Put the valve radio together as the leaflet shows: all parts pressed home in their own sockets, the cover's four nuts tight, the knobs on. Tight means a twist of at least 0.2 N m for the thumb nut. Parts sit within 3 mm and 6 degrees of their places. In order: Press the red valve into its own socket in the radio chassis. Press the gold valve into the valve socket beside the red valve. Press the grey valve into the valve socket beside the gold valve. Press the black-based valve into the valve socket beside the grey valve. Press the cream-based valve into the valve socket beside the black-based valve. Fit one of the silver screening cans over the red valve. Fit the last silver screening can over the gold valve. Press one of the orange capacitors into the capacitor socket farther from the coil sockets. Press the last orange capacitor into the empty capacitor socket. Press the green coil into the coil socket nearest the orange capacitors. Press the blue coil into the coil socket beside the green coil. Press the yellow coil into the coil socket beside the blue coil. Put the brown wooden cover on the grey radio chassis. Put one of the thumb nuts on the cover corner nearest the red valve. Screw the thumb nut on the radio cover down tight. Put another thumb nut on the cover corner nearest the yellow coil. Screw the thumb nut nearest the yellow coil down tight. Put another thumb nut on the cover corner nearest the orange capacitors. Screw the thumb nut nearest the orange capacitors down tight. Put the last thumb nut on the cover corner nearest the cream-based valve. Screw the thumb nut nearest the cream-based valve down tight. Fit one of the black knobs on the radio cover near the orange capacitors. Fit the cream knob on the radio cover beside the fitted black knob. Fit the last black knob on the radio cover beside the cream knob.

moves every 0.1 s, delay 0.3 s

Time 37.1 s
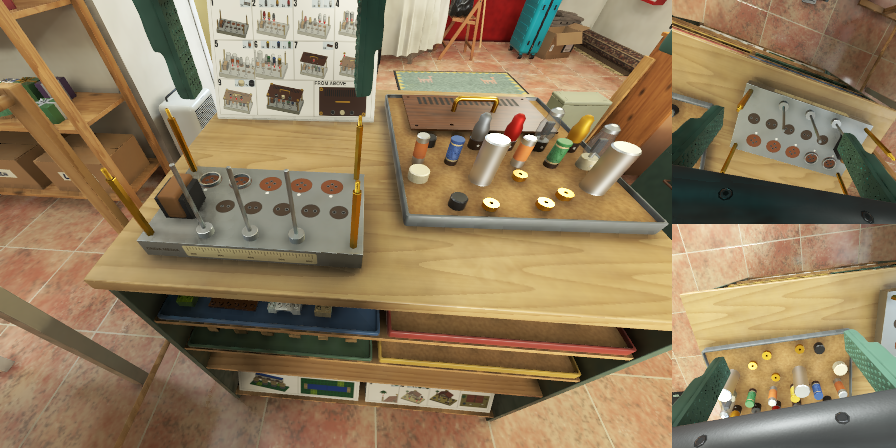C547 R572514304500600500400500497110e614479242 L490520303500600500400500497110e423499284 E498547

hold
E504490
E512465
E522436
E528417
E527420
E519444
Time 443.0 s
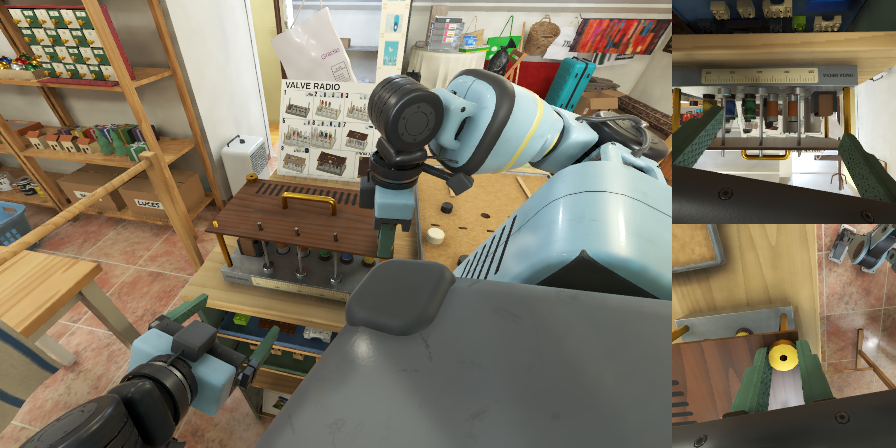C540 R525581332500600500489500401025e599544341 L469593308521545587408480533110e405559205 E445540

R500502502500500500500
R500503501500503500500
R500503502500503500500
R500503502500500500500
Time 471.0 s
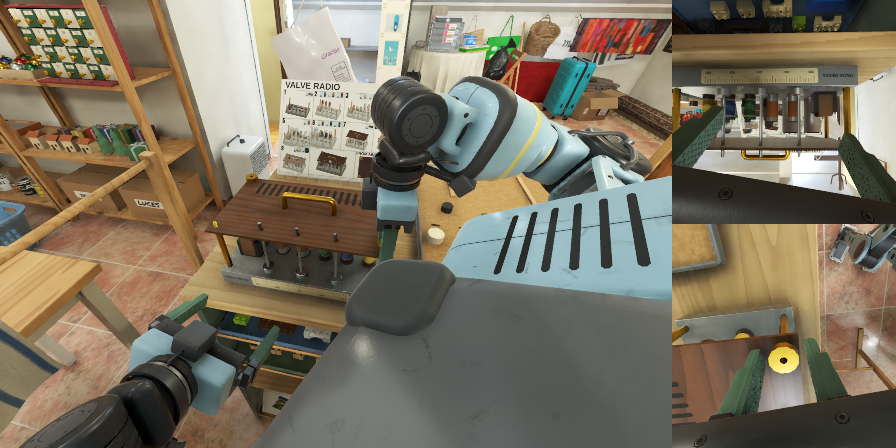C540 R526582332499600500496500400039e599550341 L469593308521545587408480533110e405559204 E445540

R500500500501469500500
R500500500501469500500
R500500500500476500500
R500500501500488500500
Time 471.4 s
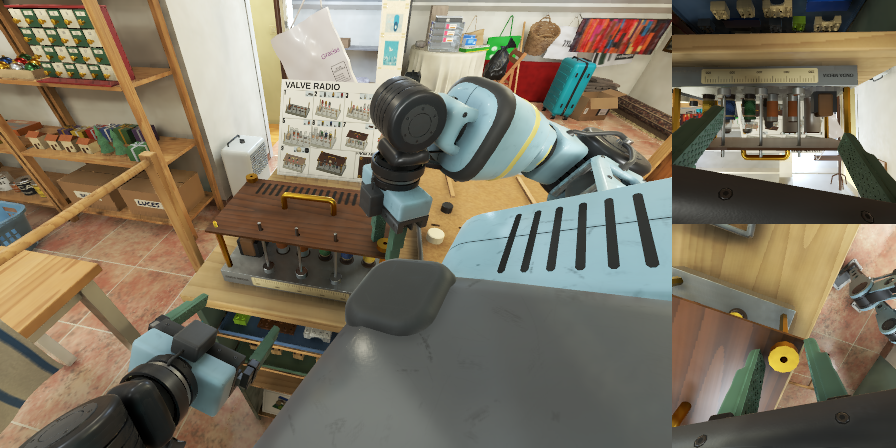C540 R525582332499600500541500409039e598550341 L469593308521545587408480533110e405559204 E445540

hold
hold
hold
hold
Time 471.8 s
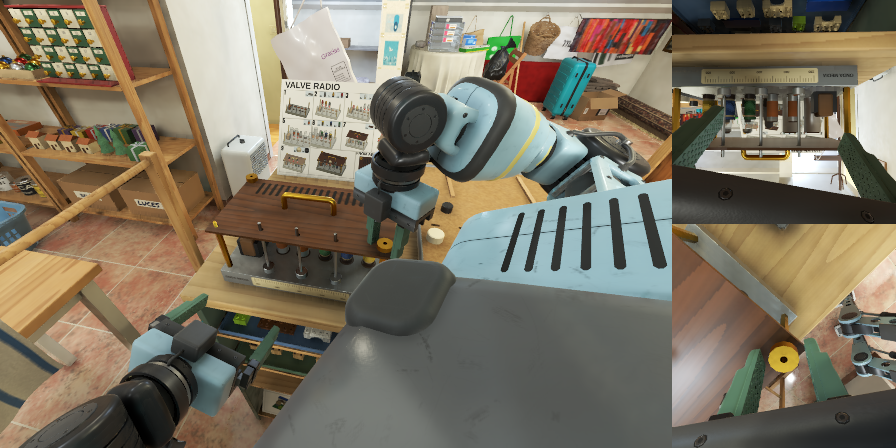C540 R525582332499600500569501428039e598550341 L469593308521545587408480533110e405559204 E445540

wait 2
R500500500500500500497
hold
R500500500500500500497
R500500500500500500497
R500500500500500500497
R500500500500500500497
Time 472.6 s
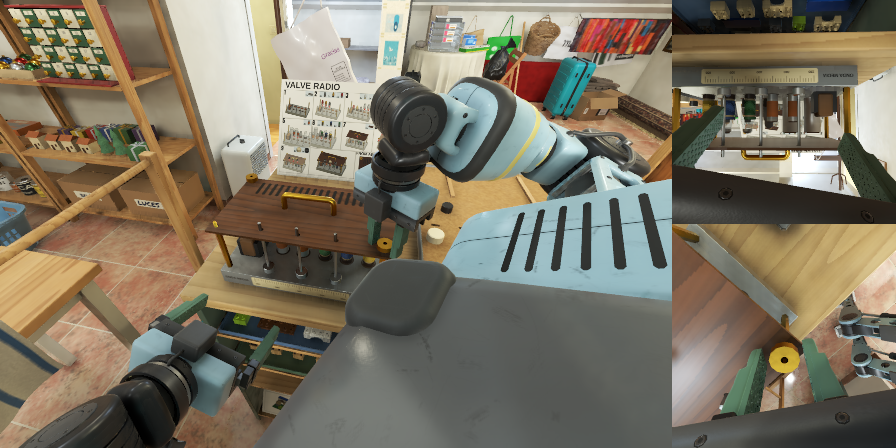C540 R525582332499600501569501428036e598550341 L469593308521545587408480533110e405559204 E445540

R500500500500500500497
R500500500500500500497
R500500500500500500497
R500500500500500500497
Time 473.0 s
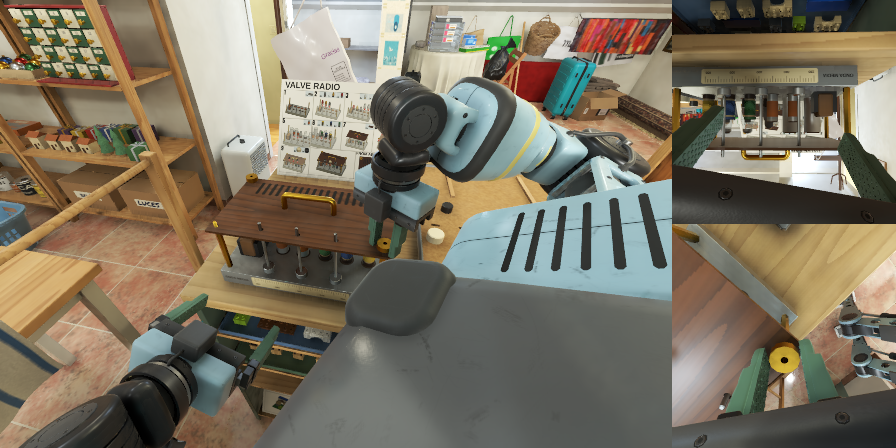C540 R525582332499600501569501428030e598550341 L469593308521545587408480533110e405559204 E445540

R500500500500500500497
R500500500500500500497
hold
R500500500500500500497
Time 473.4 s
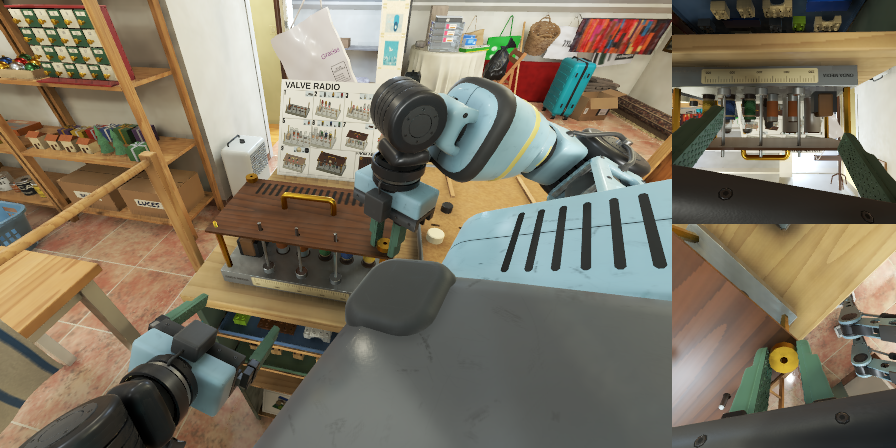C540 R525582332499600501569501428025e598550341 L469593308521545587408480533110e405559204 E445540

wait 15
R500500500500509500500
R500500500500525500500
R500500500500536500500
R500500500500540500500
R500500500500540500500
R500500500499540500500
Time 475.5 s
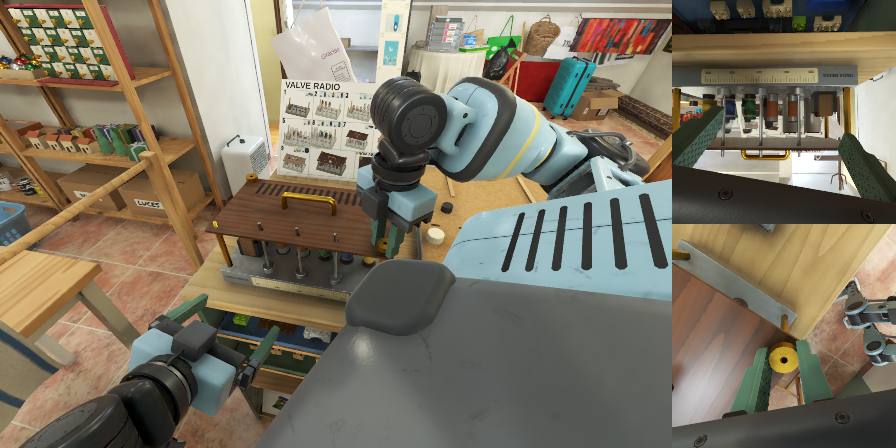C540 R525582332499600501550501414025e598550341 L469593308521545587408480533110e405559204 E445540

R500500500499540500500
R500500500500541500500
R500500500500541500500
R500500500500540500500
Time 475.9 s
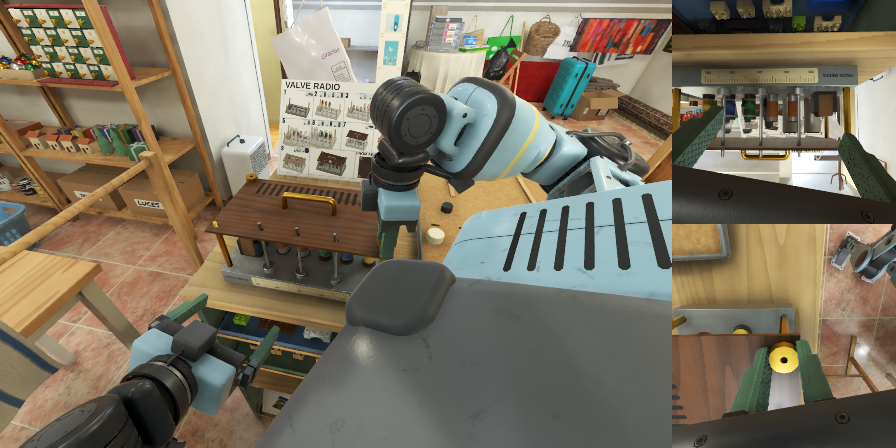C540 R525582332500600500493500400025e598550341 L469593308521545587408480533110e405559204 E445540

R500500500500540500500
R500500500500540500500
R500500500499540500500
R500500500499540500500
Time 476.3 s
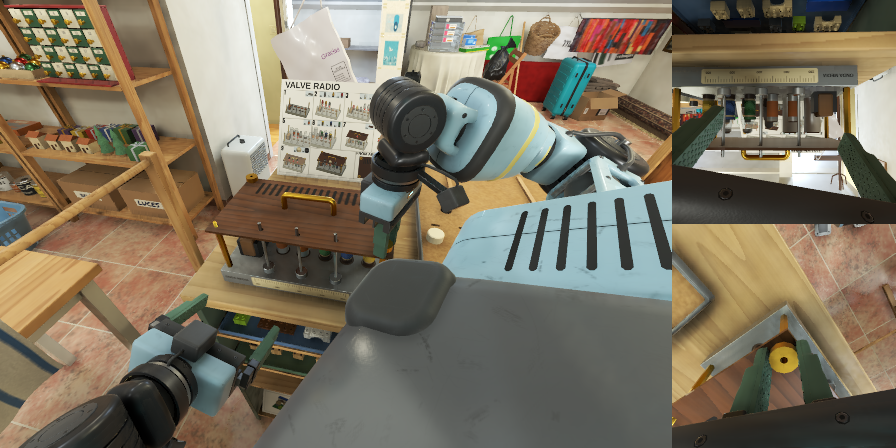C540 R525582332500600501438501422025e598550341 L469593308521545587408480533110e405559204 E445540

R500500500500541501500
R500500500500541500500
R500500500500540500500
R500500500500540500500
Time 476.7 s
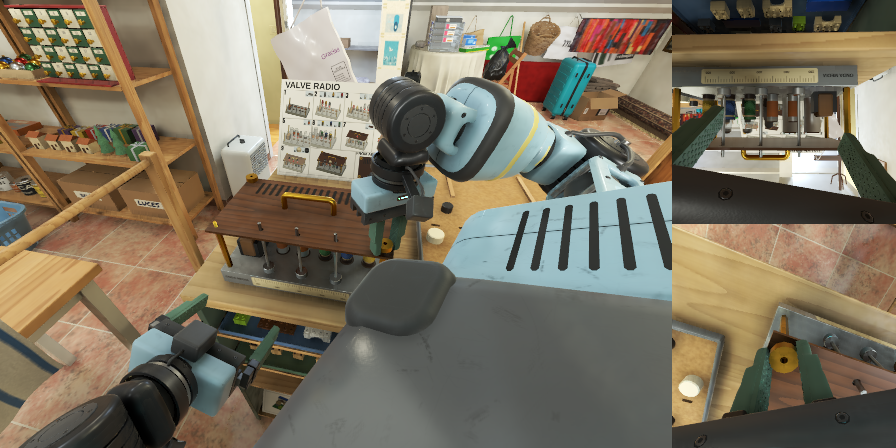C540 R525582332500600500405500470025e598550341 L469593308521545587408480533110e405559204 E445540

R500500500500540500500
R500500500500540500500
R500500500500540500500
R500500500500532500500
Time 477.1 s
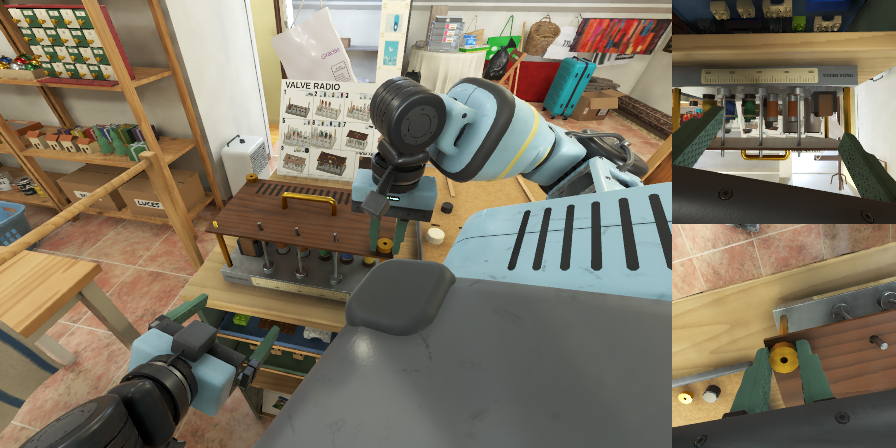C540 R525582332500600500404500529025e598551341 L469593308521545587408480533110e405559204 E445540

R500500500500516500500
hold
hold
R500500500500500500514
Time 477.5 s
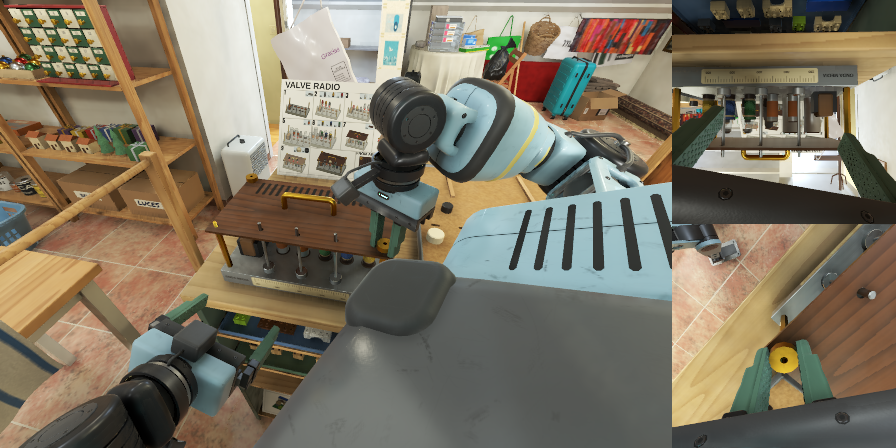C540 R525582332500600500430500572025e598551341 L469593308521545587408480533110e405559204 E445540

hold
hold
hold
hold
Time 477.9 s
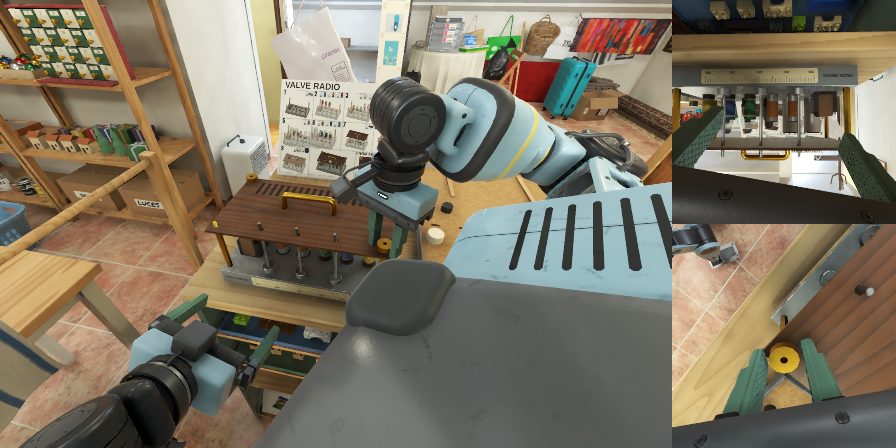C540 R525582332500600500431500573039e598551341 L469593308521545587408480533110e405559204 E445540

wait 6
R500500500500493500500
R500500500500481500500
R500500500500472500500
R500500500500469500500
R500500500500469500500
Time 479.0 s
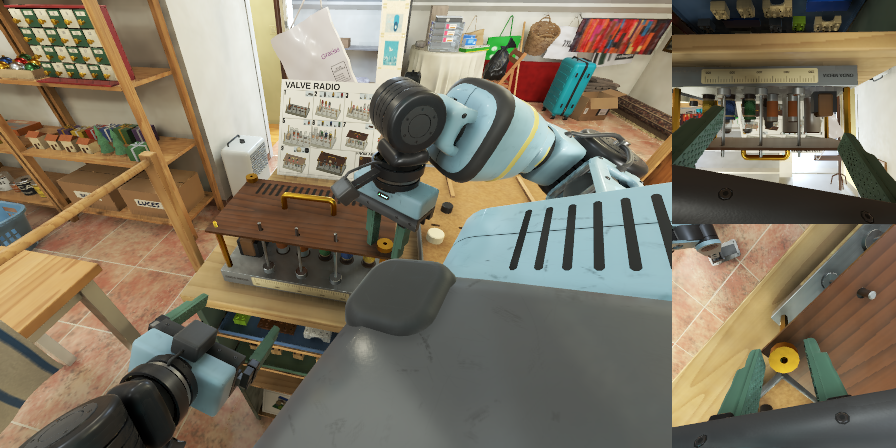C540 R525582332500600500426500567039e598551341 L469593308521545587408480533110e405559204 E445540

R500500500500469500500
R500500500500469500500
R500500501500469500500
R500500501500469500500
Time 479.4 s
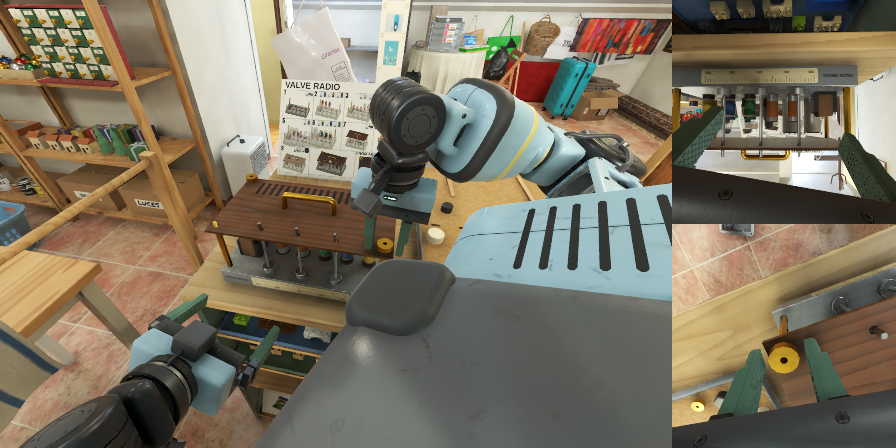C540 R525582332500600500404500527039e598551341 L469593308521545587408480533110e405559204 E445540

R500500500501469500500
R500500500501468500500
R501500500500468500500
R500500500500469500500
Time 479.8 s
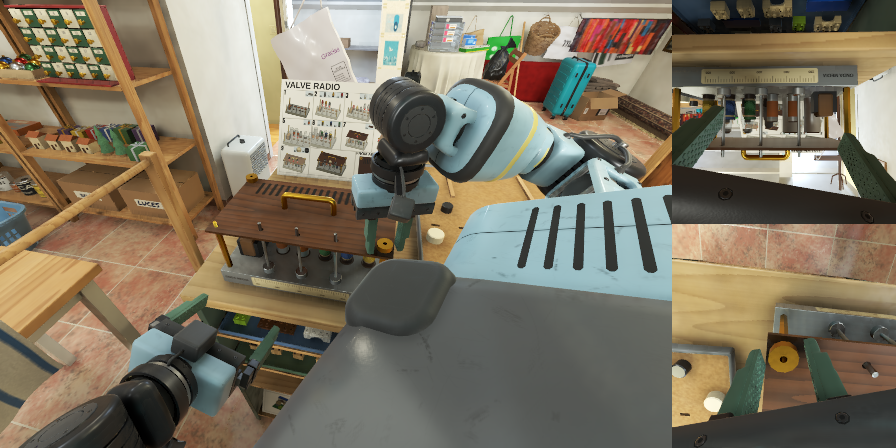C540 R525582332500600500402500482039e598551341 L469593308521545587408480533110e405559204 E445540

R500500500500469500500
R500500500500469500500
R500500500500469500500
R499500500500469500500
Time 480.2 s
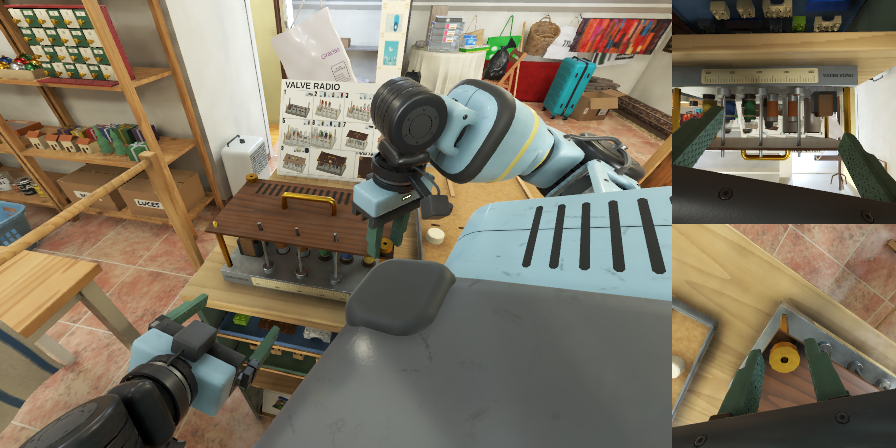C540 R525582332500600501421500439039e598552341 L469593308521545587408480533110e405559204 E445540

R499500500500469500500
R500500499501469500500
R501500499501469500500
R500500500500469500500
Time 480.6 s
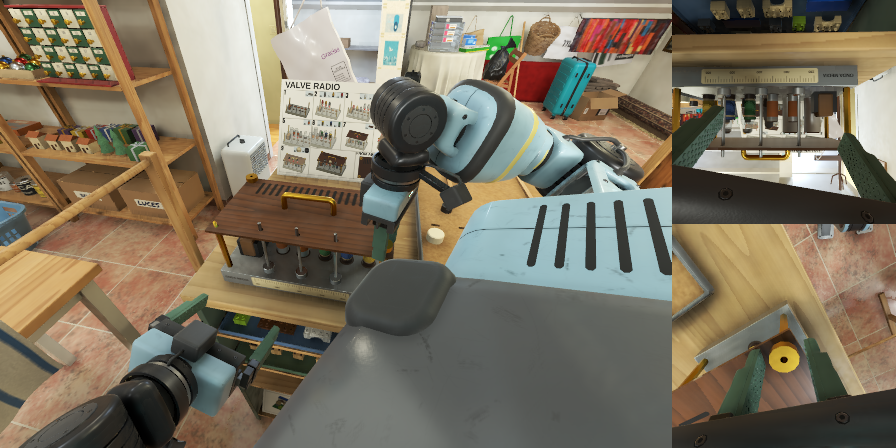C540 R525582332499600500457500410039e598552341 L469593308521545587408480533110e405559204 E445540

R500500500500469500500
R500500500500469500500
R500500500500469500500
R500500500500469500500
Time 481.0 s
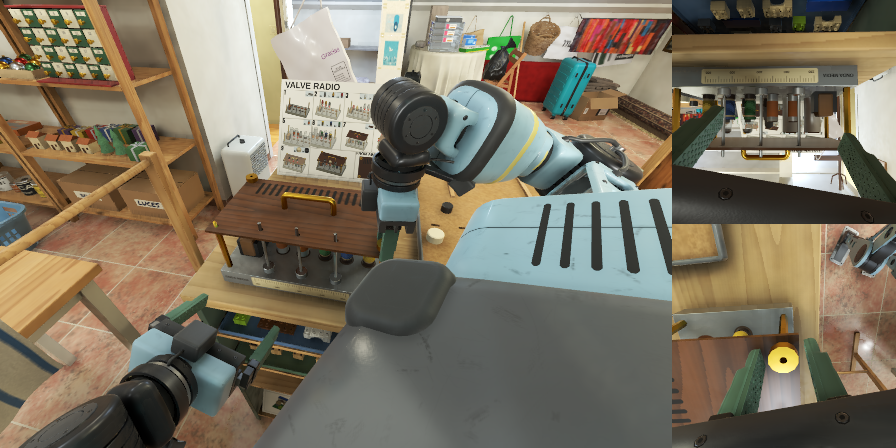C540 R525582332499600500502500400039e598553341 L469593308521545587408480533110e405559204 E445540

R500500500501469500500
R500500501501469500500
R500500501500476500500
R500500500500488500500
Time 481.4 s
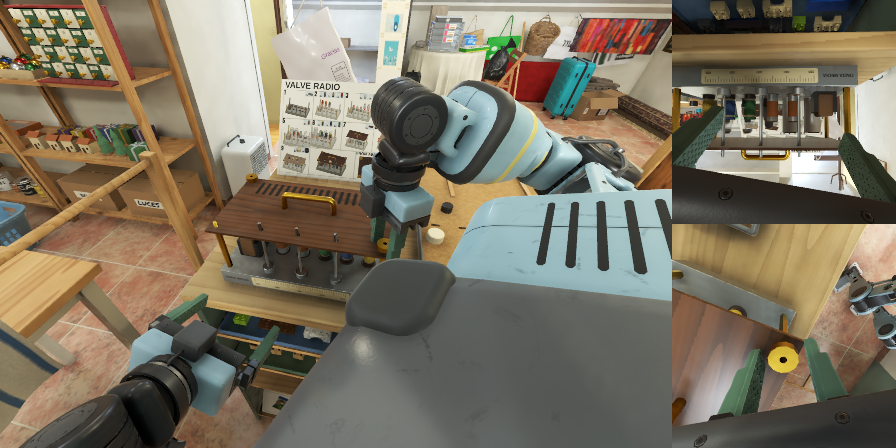C540 R525582332499600500546501411039e598553341 L469593308521545587408480533110e405559204 E445540

hold
hold
hold
hold
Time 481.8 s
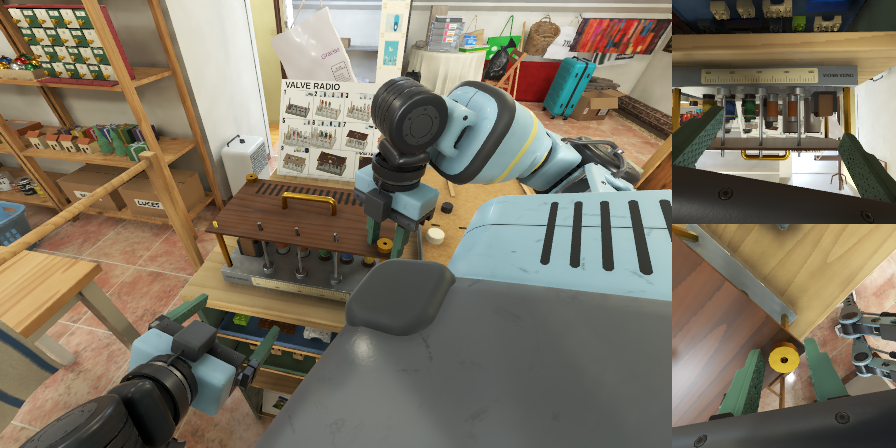C540 R525582332499600500569501428039e598553341 L469593308521545587408480533110e405559204 E445540

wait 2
R500500500500500500497
hold
R500500500500500500497
R500500500500500500497
R500500500500500500497
R500500500500500500497
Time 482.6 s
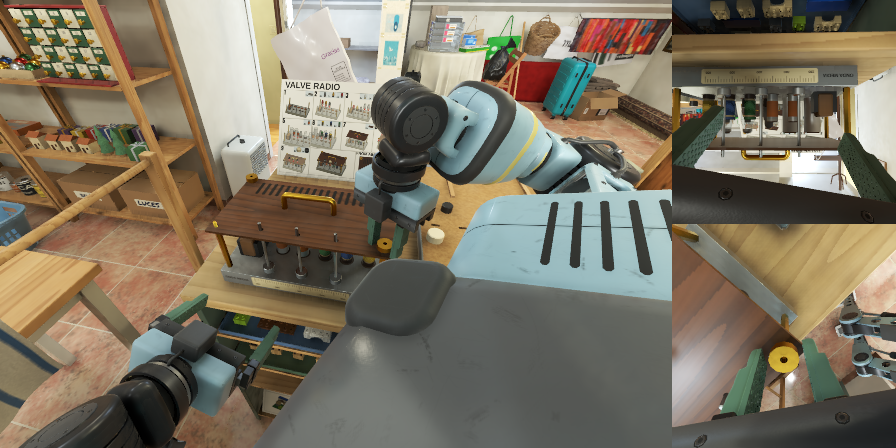C540 R525582332499600501569501428036e598553342 L469593308521545587408480533110e405559204 E445540

R500500500500500500497
R500500500500500500497
R500500500500500500497
R500500500500500500497
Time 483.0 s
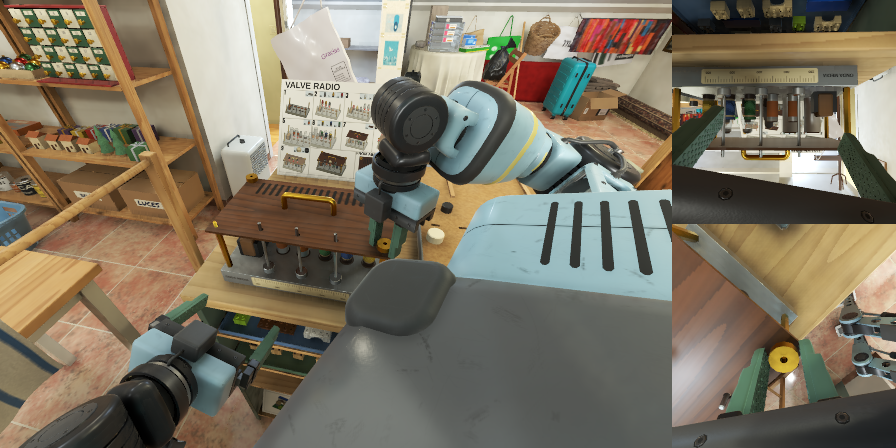C540 R525582332499600501569501428030e598553341 L469593308521545587408480533110e405559204 E445540

R500500500500500500497
R500500500500500500497
hold
R500500500500500500497
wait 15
R500500500500509500500
R500500500500525500500
R500500500500536500500
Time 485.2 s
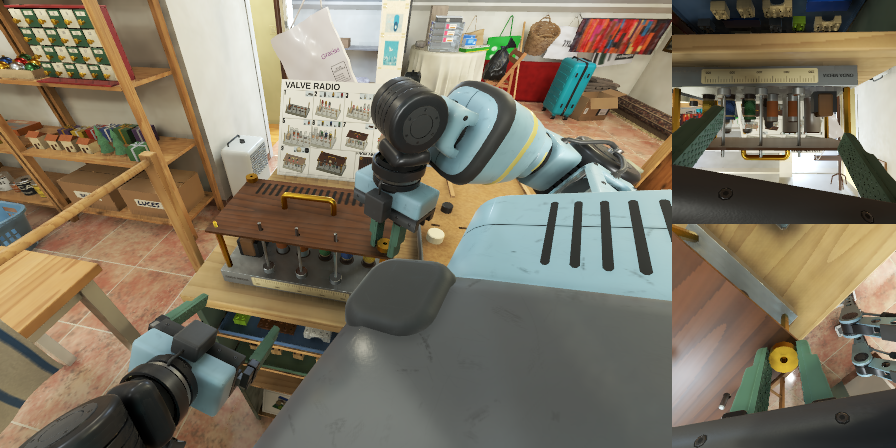C540 R525582332499600501569501428025e598553341 L469593308521545587408480533110e405559204 E445540

R500500500499540500500
R500500500499540500500
R500500500500540500500
R500500500500540500500
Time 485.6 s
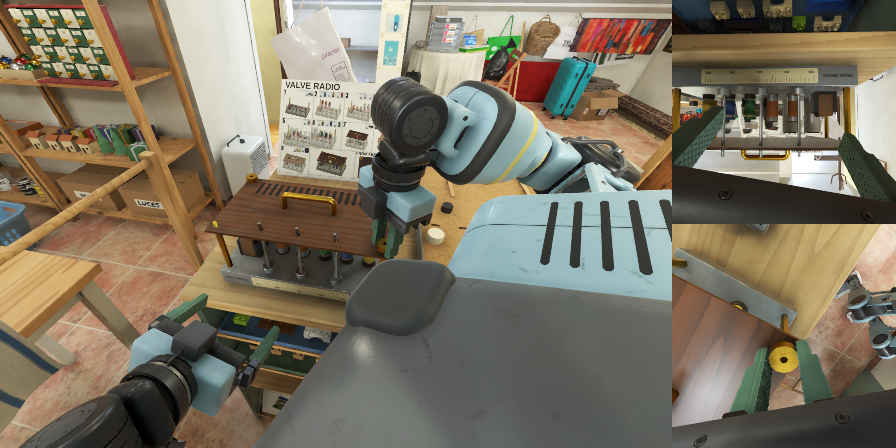C540 R525582332499600501543501410025e597553342 L469593308521545587408480533110e405559204 E445540

R500500500499541500500
R500500500499541500500
R500500500500540500500
R500500500500540500500
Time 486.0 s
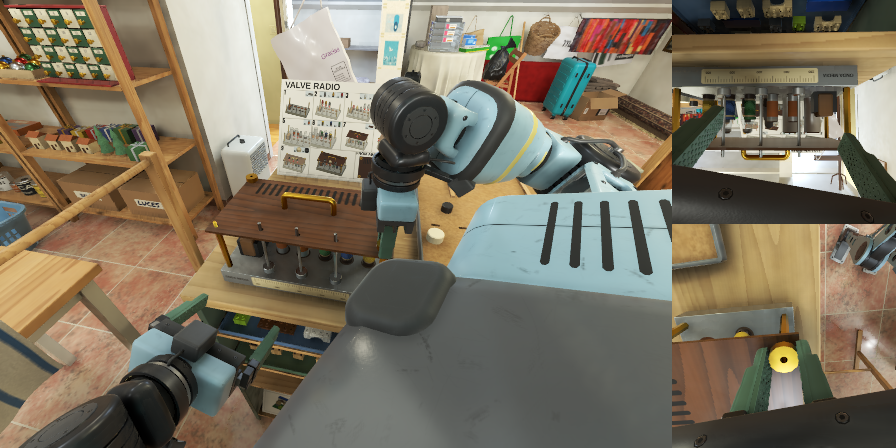C540 R525582332499600501485501401025e597553342 L469593308521545587408480533110e405559204 E445540

R500500500500540500500
R500500500500540500500
R500500500500540500500
R500500500499541500500
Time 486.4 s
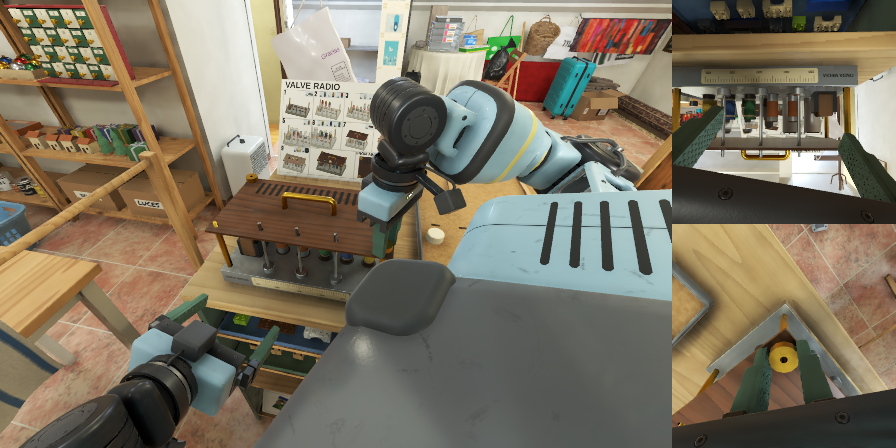C540 R525582332500600501432500427025e597553342 L469593308521545587408480533110e405559204 E445540

R500500500499541500500
R500500500500540500500
R500500500500540500500
R500500500500540500500
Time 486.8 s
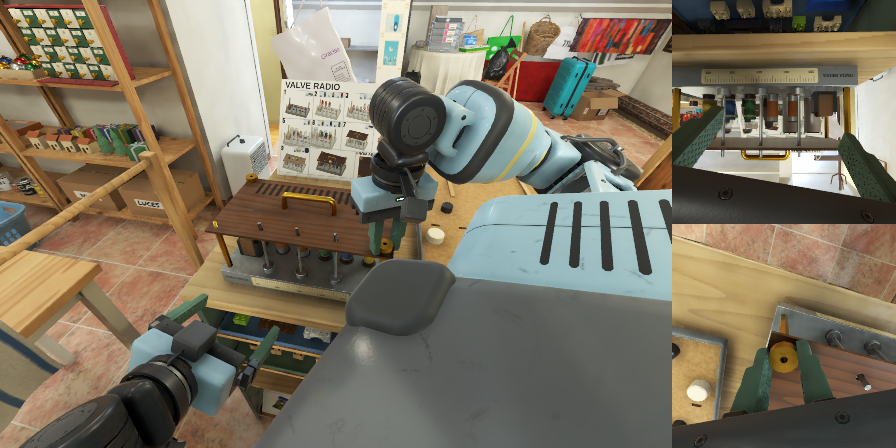C540 R525582332500600500402500478025e597553342 L469593308521545587408480533110e405559204 E445540

R500500500500540500500
R500500500500540500500
R500500500500532500500
R500500500500516500500
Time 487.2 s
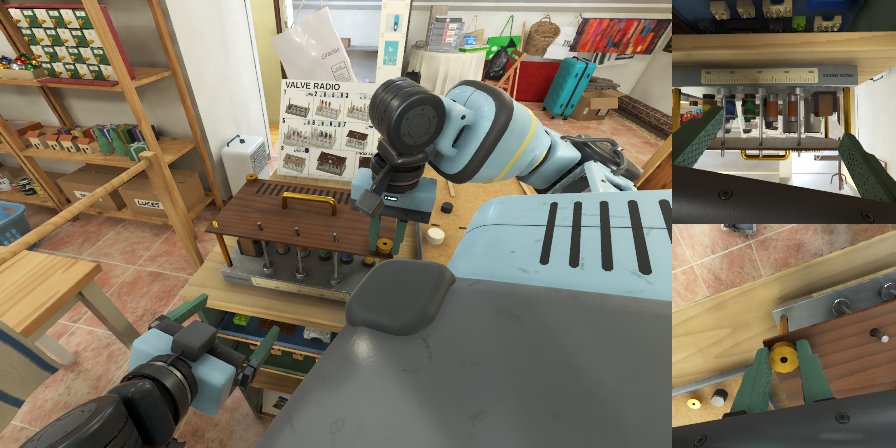C540 R525582332500600500407500537025e597553342 L469593308521545587408480533110e405559204 E445540

hold
hold
R500500500500500500514
hold
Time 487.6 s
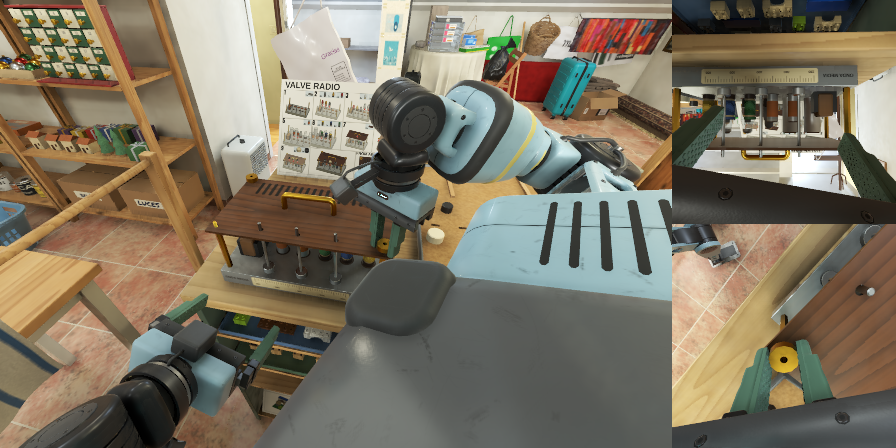C540 R525582332500600500431500573025e597553342 L469593308521545587408480533110e405559204 E445540

hold
hold
hold
hold
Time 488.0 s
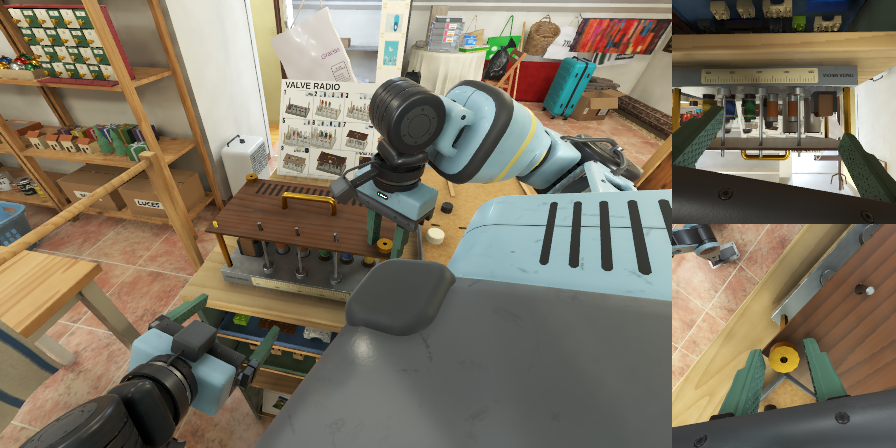C540 R525582332500600500432500573039e597553342 L469593308521545587408480533110e405559204 E445540

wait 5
R500500500500493500500
R500500500500481500500
R500500500500472500500
R500500500500469500500
R500500500500469500500
R500500500500469500500
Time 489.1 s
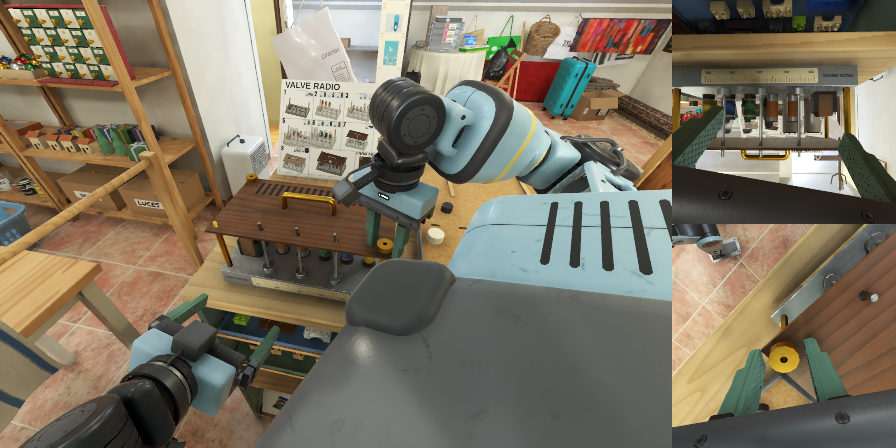C540 R525582332500600500423500563039e597553342 L469593308521545587408480533110e405559204 E445540

R500500500500469500500
R500500500500469500500
R500500500500469500500
R500500500501469500500
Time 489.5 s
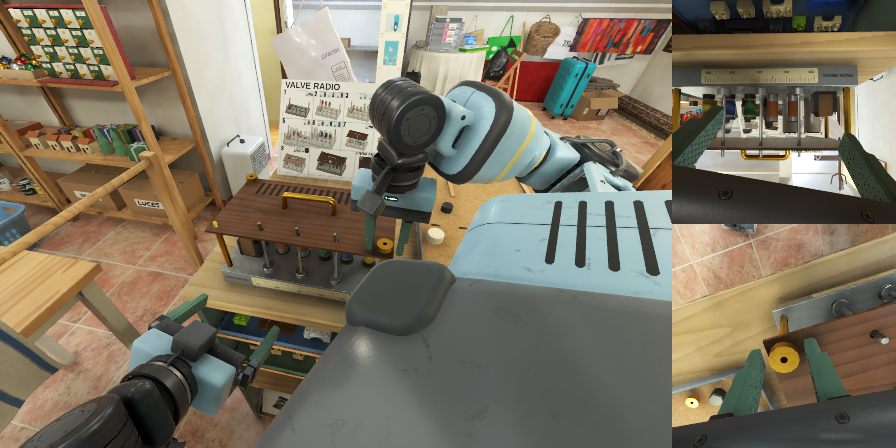C540 R525582332500600500403500522039e597553342 L469593308521545587408480533110e405559204 E445540

R500500500501469500500
R500500500500468500500
R500500500500468500500
R500500500500469500500
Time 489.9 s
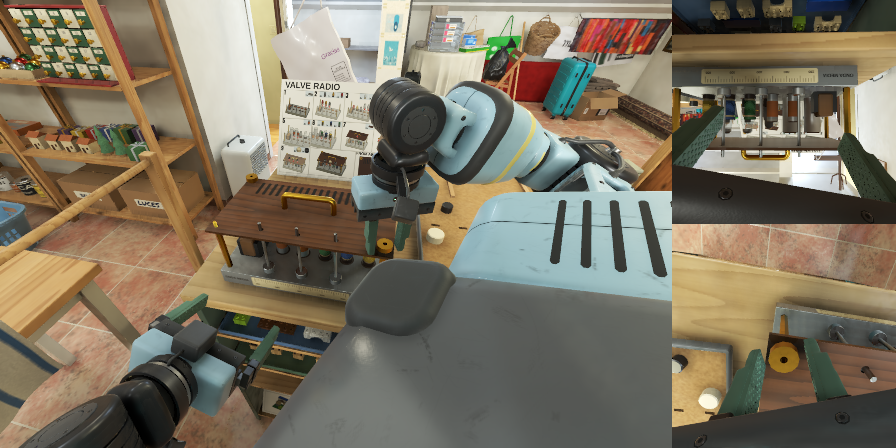C540 R525582332500600501403500476039e597553342 L469593308521545587408480533110e405559204 E445540

R500500500500469500500
R500500500500469500500
R500500500500469500500
R500500500500469500500
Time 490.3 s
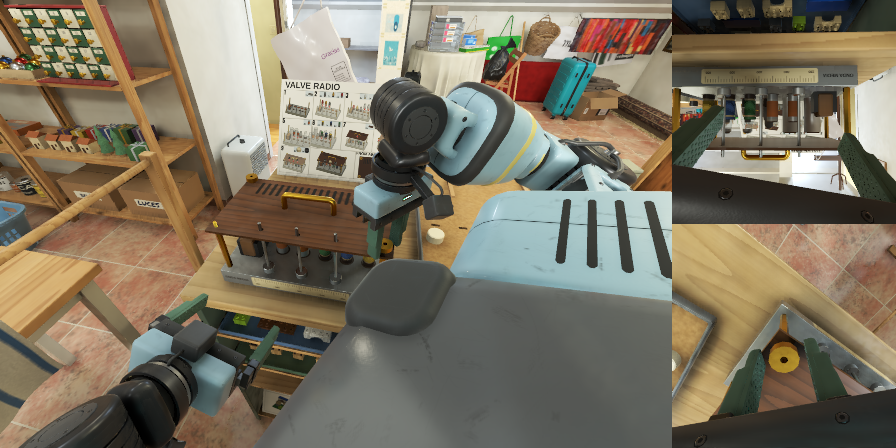C540 R525582332500600501424500435039e597554342 L469593308521545587408480533110e405559204 E445540

R500500500500469500500
R500500500500469500500
R500500500501469500500
R500500501501469500500
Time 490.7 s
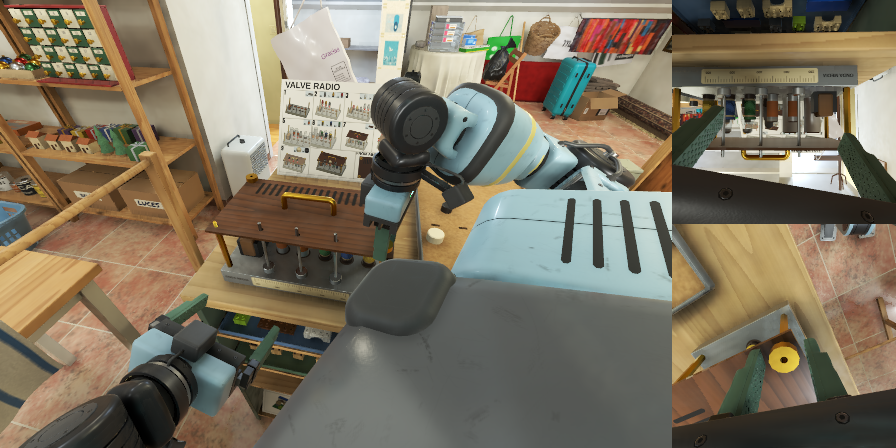C540 R525582332499600501462500408039e597555342 L469593308521545587408480533110e405559204 E445540

R500500500500469500500
R500500500500469499500
R500500500500469499500
R500500500500469500500
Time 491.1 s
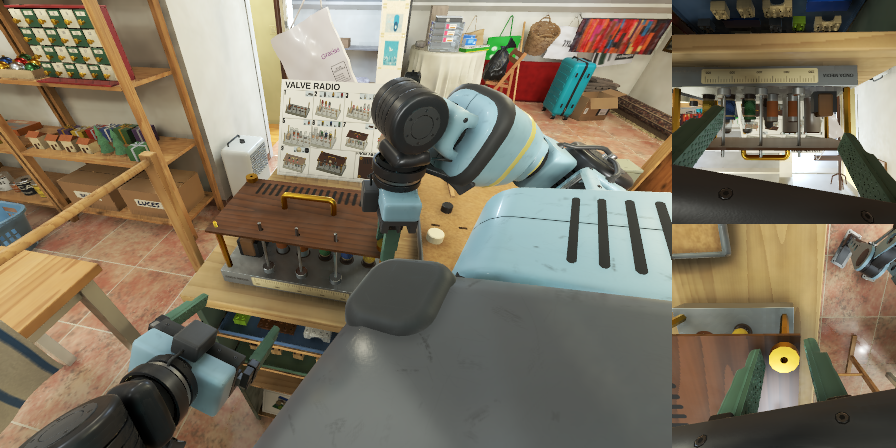C540 R525582332499600501507501400039e597556342 L469593308521545587408480533110e405559204 E445540

R500500500500469501500
R500500500501476500500
R500500500501488500500
R500500500500497500500
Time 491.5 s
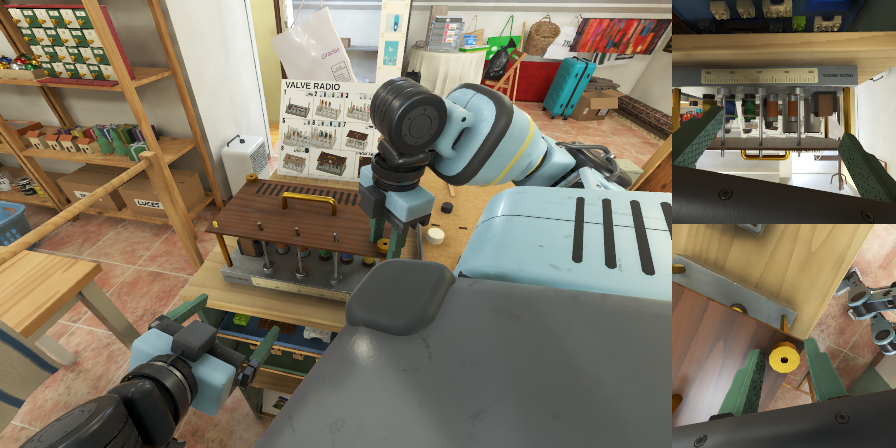C540 R525582332499600500551501414039e596556342 L469593308521545587408480533110e405559204 E445540

hold
R500500500
hold
hold
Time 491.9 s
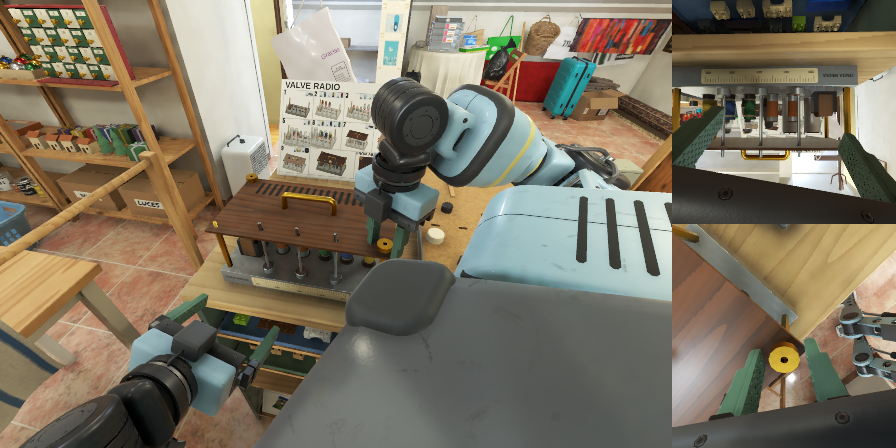C540 R525582332499600501569501427039e596556342 L469593308521545587408480533110e405559204 E445540

hold
R500500500500500500497
hold
R500500500500500500497
R500500500500500500497
R500500500500500500497
R500500500500500500497
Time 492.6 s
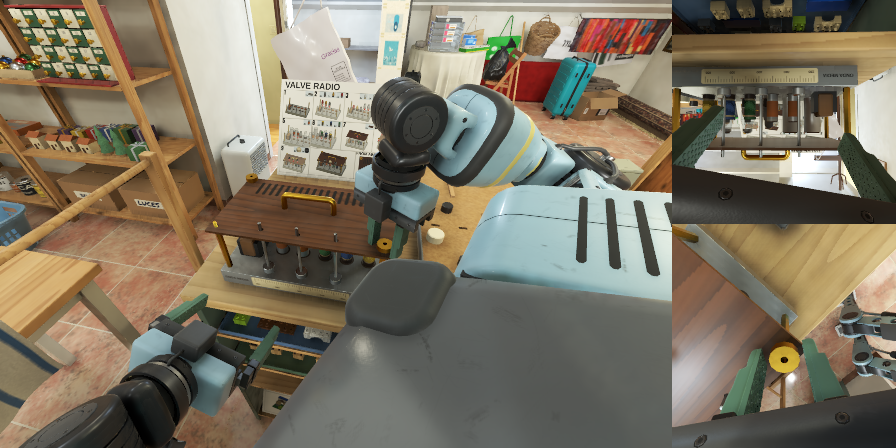C540 R525582332499600501569501427036e596556342 L469593308521545587408480533110e405559204 E445540

R500500500500500500497
R500500500500500500497
R500500500500500500497
R500500500500500500497
